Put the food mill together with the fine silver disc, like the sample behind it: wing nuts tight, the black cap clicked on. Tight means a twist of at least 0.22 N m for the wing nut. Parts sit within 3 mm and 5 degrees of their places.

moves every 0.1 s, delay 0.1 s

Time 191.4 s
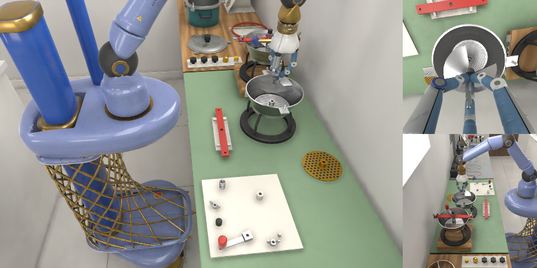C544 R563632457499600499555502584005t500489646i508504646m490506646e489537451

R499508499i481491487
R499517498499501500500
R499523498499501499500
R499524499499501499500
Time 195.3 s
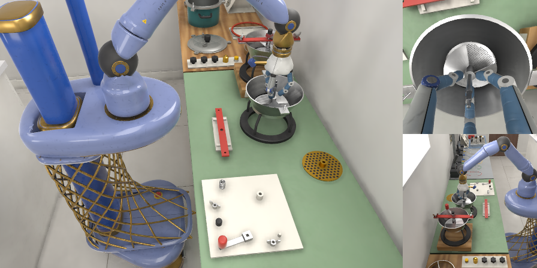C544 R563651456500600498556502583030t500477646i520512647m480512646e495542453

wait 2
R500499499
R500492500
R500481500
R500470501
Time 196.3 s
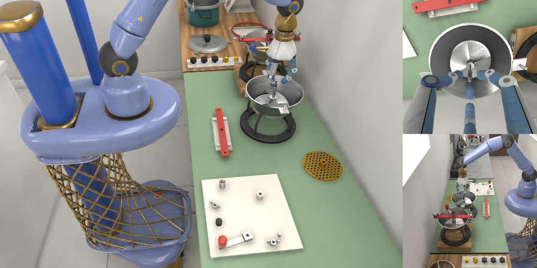C544 R562636455501600498556501583031t500476647i521512647m480512646e488536451

R468495454503510475500
R463505447502512470500
R462510446501513470500
R465514448500514481500
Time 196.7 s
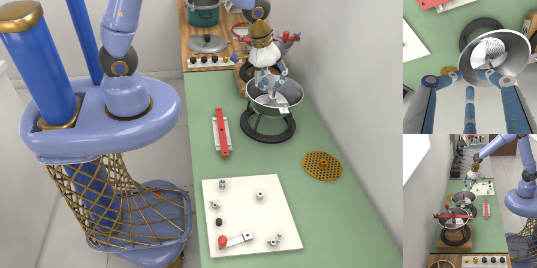C544 R551632438532595498563479575031t500476647i521512647m480512646e465523441

R466517448500516495500
R468520448501517504500
R469521448502517508500
R470524448502516510500
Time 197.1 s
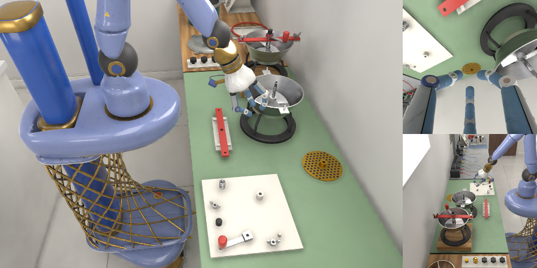C544 R536638417545589490574469559031t500476647i521512647m480512646e455521436

R470527448502516509500
R472531450505515513500
R473535452509514520500
R478539459510512522500
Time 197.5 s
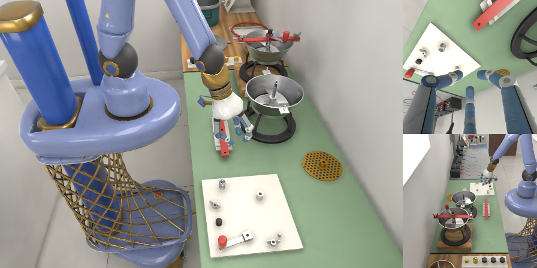C544 R522649396529595487589478539031t500476647i521512647m480512646e463523429

R482543466510510520500
R488538478507507514500
R494530489504504507500
R499517498
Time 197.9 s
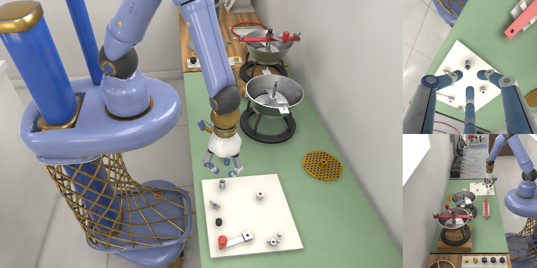C544 R514666382501600499597499524031t500476647i521512647m480512646e483535417

hold
R500500500
hold
hold
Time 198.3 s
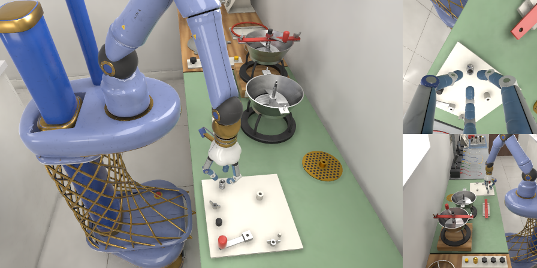C544 R513670382499600500597501522031t500476647i521512647m480512646e487537415

R500507501
R499514503
R499517502
R499517501
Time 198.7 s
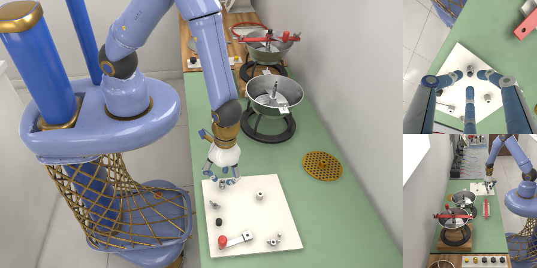C544 R513673382499600500597501522031t500476647i521512647m480512646e488539414

R500515500
R500513501
R500507500
hold
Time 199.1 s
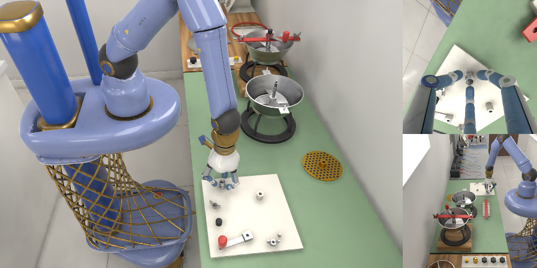C544 R513680383499600500597501522031t500476647i521512647m480512646e491543410

R500500500
hold
Rt500503500i498498500m502499500
Rt500505500i496497500m504497500
Rt500505500i496497500
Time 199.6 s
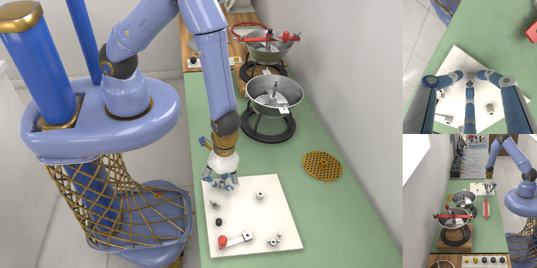C544 R513681383499600500597501522029t500478647i520512647m480512646e491543410

Rt500505500i495497500m504497500
Rt500505500i495497500m504498500
Rt500505500i495497500m504498500
Rt500505500i495497500m504498500
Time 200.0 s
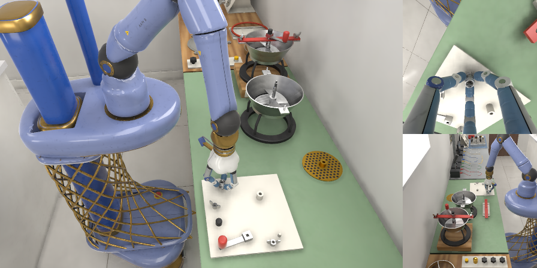C544 R513680383499600500597501522017t500484647i514508647m485509647e491543410

Rt500501500i499499500m501499500
Rt500504498i494497497m506496497
Rt500508495i489494493m511493493
Rt500511494i485492491m515492491
Ri487493492m514492492
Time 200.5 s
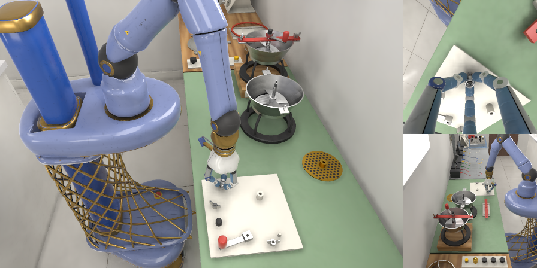C544 R513680383499600500597501522013t500486646i512507646m486508646e491543410

hold
hold
R500499500
R500497500
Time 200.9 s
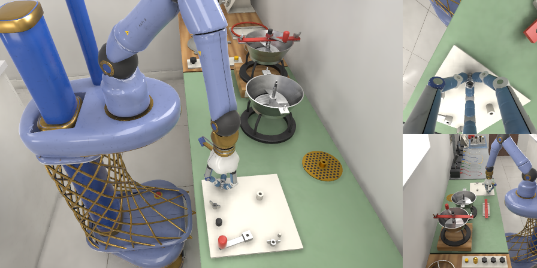C544 R513680383499600500597501522012t500486646i512506646m486508646e491543410

R500490500
R501481502
R503470506500497501500e488483522
R507460512500494501500e483479528
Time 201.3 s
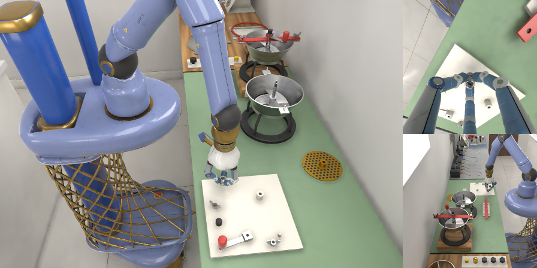C544 R513673384499600500597501524012t500486646i512506646m486508646e488538415

R514454522500491500500e478477532
R520452532500489500500
R525455540500487500500
R528460543501485501500
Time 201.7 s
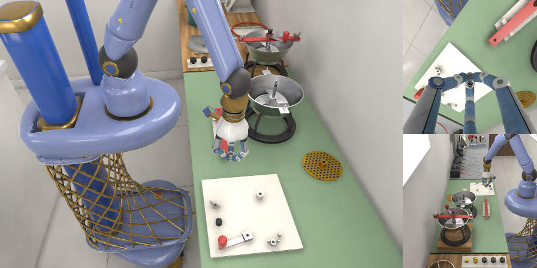C544 R520656393499600500593501536012t500486646i512506646m486508646e480531425

R530465546501484501500
R532468548500484500500i487495493
R533471550500483500500
R532474550501483500500
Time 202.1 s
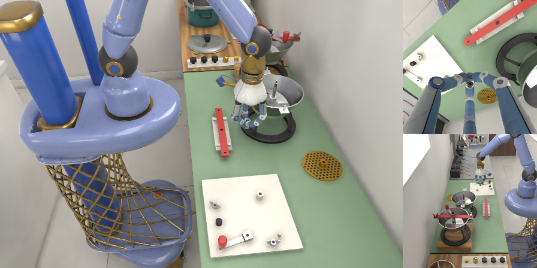C544 R535640415499600499581501559012t500486646i512506646m486508646e474527436

R533476551501483500500
R533477552501484500500
R534480552501485500500
R535483552501486500500
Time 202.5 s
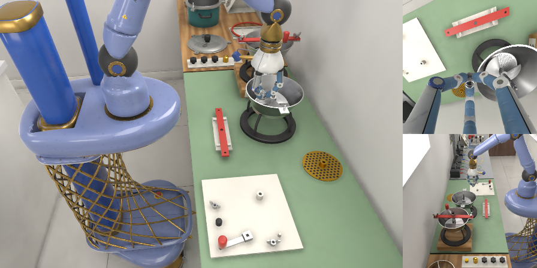C544 R547631433499600499567501575012t500486646i512506646m486508646e476528440

R534487551500488500500
R531492548500490499500
R521502533501494499500
R511510518501497499500
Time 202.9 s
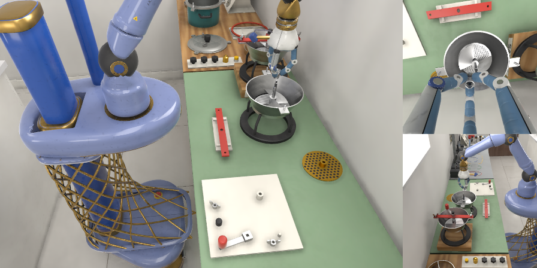C544 R561627453499600499553502584012t500486646i512506646m486508646e485533447

R505509507
hold
hold
hold
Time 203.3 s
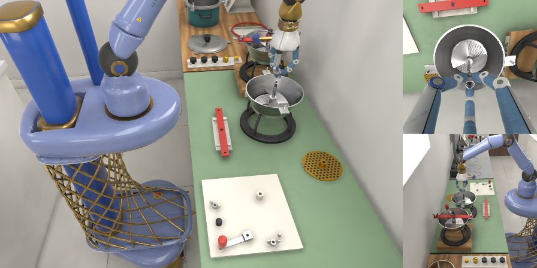C544 R563630456499600499552501585012t500486646i512506646m486508646e488536448

Ri487496493m513491492
hold
hold
R499501499
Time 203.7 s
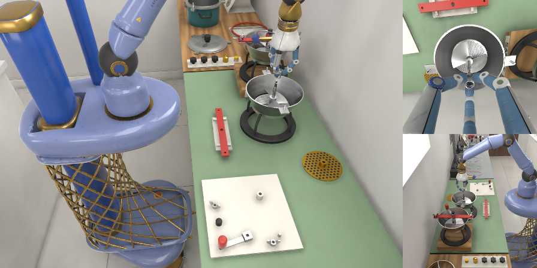C544 R563630456499600500552501585012t500486646i511507646m486507646e488536448

R498503499
R498504499
R498505499
R498505500500500501500
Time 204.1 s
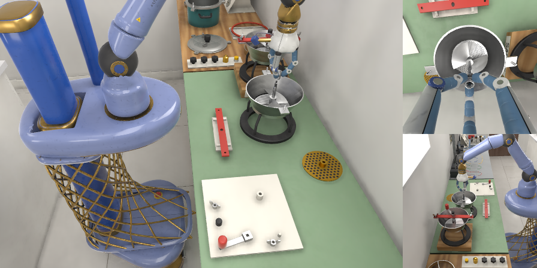C544 R563631456499600500552501585012t500486646i511507646m485507646e488536448

R499505500i489495495m515492492
R500506500
R500506500
R500505500
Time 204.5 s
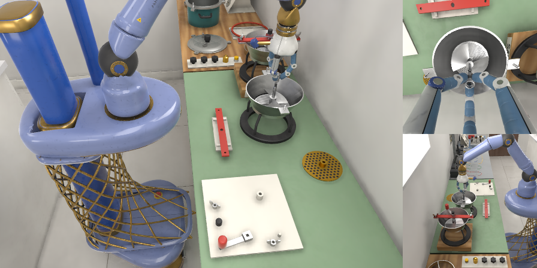C544 R562634456498600500552501585013t500487646i511507646m486508646e489536448

R500505500
R500506500
R500506500
R500506500
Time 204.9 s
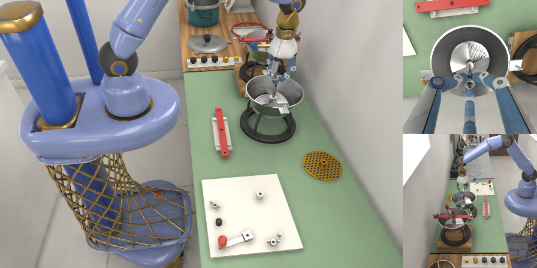C544 R562636456498600500552501585012t500487646i511507646m486508646e490537449

R499505500
R499505500
R500505500
R500506500
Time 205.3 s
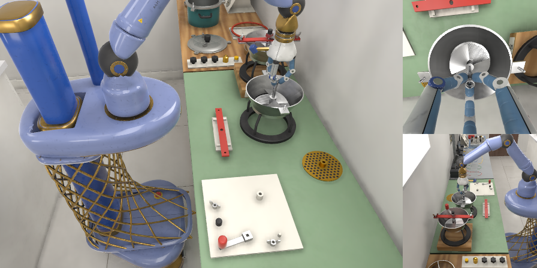C544 R562638456499600500552501585012t500487646i511507646m486508646e490537449

R500500500
hold
hold
hold
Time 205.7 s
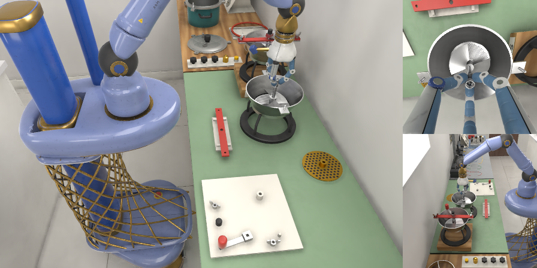C544 R562639456499600500552501585012t500487646i512507646m486508646e490538449

hold
Rt499509496i488496494
hold
hold
hold
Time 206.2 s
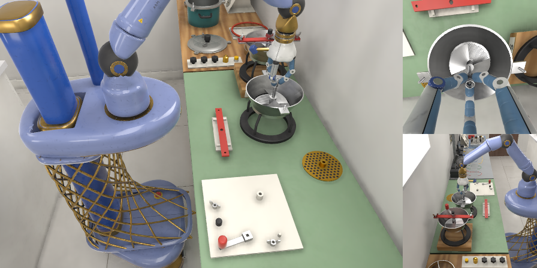C544 R562638456499600500552501585012t500487646i512507646m486508646e490538449

R500500499
R500500498
R501501499
hold
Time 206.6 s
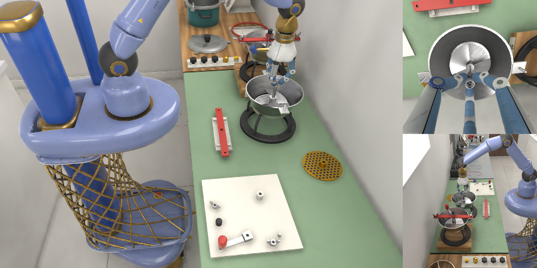C544 R562638456499600500552501585012t500487646i512507646m486508646e490538448

R501501501
R501501502
R500501502
R498500501
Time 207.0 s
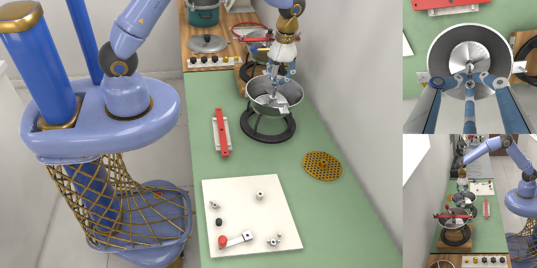C544 R563639456499600500552501585012t500487646i512507646m486508646e491538449

R498500500
R498500499
hold
R500500498t499508496m515492491
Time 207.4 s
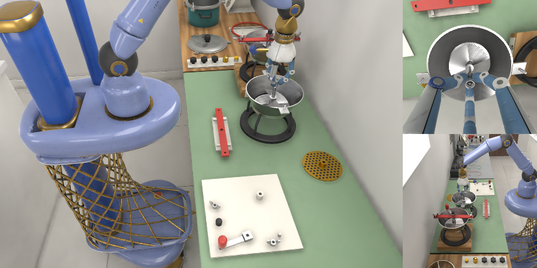C544 R562639456499600500552501585012t500487646i512507646m486508646e491538449

R501501499
R501502500
R501503501
R500504500
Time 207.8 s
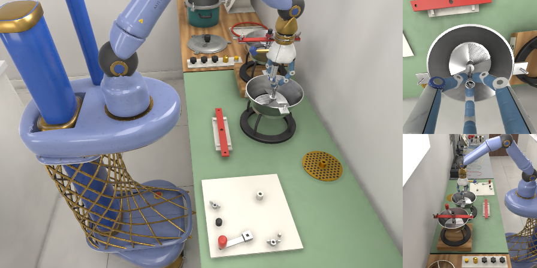C544 R562640456499600500552501585012t500487646i512507646m486508646e491538449

R500505500
R500505500
R500506500
R500506500
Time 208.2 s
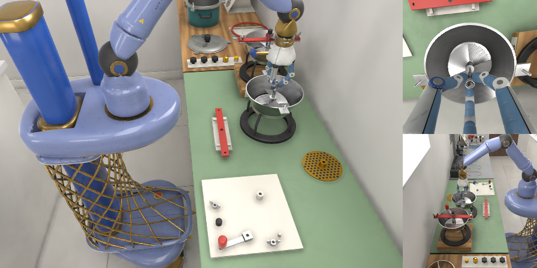C544 R562642456498600500552501585012t500487646i512507646m486508646e492539449

R500505500
R500505500t499508496
R499505500t499508496
R499505499t499508496
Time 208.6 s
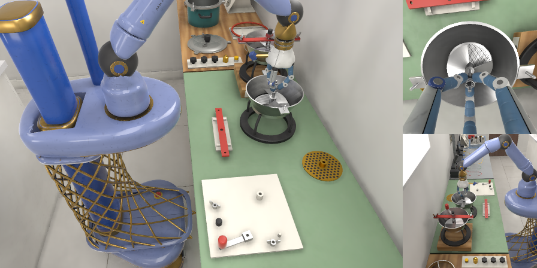C544 R562644456499600500552501585012t500487646i512507646m486508646e493539449

R500505499t499508496i489495494
R500506500t499508496
R500506500t499508496
R500505500t499508496
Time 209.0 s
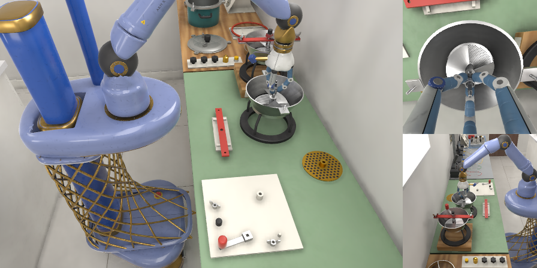C544 R562647456499600500552501585012t500487646i512506646m486508646e493540449

R500505500t499508496i488496494
R500506500t499508496
R500505500t499508496
R500504500t499508496
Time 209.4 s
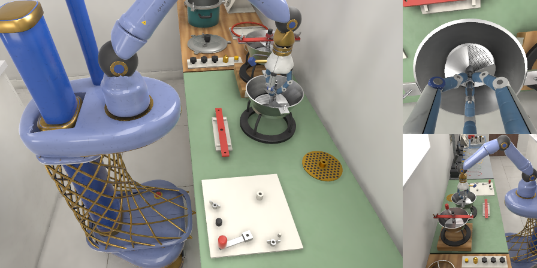C544 R562649456498600500552501585012t500486646i512507646m486508646e494541449

R500503500t499508496
Rt499508496
Rt499508496
Rt499508496
R500500500t499508496
Rt499508496
Rt499508496
Rt499508496
Rt499508496i489497494m514492492
Rt499504499i495498498m507496497
Rt500499500i500500501m500500501
Ri501500500m499500500
R500501500t500498500i501501500m499501500
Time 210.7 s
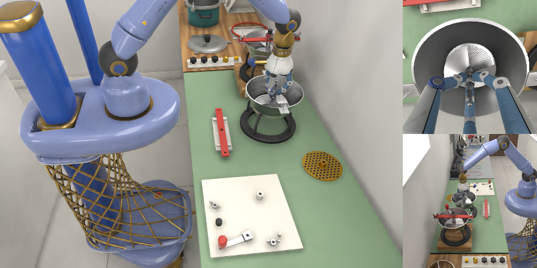C544 R562650456499600500552501585015t500485646i513507647m485509647e495541449

Rt500498500i502501499m498501499
Rt500497500i503502500m497502500
Rt500491500i509506500m492505500
Rt500486500i513508500m488507500
